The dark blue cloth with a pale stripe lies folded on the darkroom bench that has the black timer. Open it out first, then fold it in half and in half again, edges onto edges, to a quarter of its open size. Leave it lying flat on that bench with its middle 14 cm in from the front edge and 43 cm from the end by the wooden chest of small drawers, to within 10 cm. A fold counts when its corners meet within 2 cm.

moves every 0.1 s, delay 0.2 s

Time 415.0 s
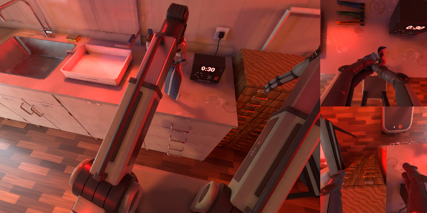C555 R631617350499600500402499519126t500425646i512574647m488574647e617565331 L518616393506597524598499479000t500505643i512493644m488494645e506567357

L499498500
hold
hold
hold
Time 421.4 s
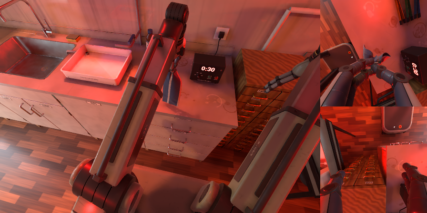C555 R631617350499600500402499519126t500425646i512574647m488574647e617565331 L515615382504599514559486580000t500502642i512493645m488500643e505566352

L504507505
L506511507
L506512507500501500500
L506513507
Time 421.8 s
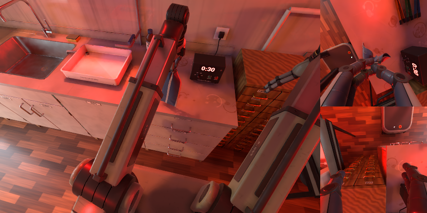C555 R631617350499600501402499519126t500425646i512574647m488574647e617565331 L516616383504599514559486580000t500502642i512493645m488500643e505566353

L506513508
L505514509
L503514510
L502516512500501500500
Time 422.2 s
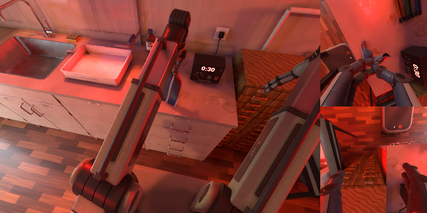C555 R631617350499600501402499519126t500425646i512574647m488574647e617565331 L518621386504599514559487579000t500502642i512493645m488500643e507570355

L502517514
L503518515499500500500
L503519516
L502520516
